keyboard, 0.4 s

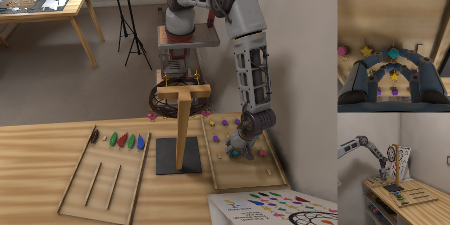R 273 713 278, 0 100 0, -100 0 -6, 21, tips 19 -19 146, 18 19 146, -18 5 146, -18 -7 146. Base. Camera 1551, -2 83 56, 100 2 0

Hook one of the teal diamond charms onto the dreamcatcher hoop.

> a10 r48 w15 k7 q3 l2 x15
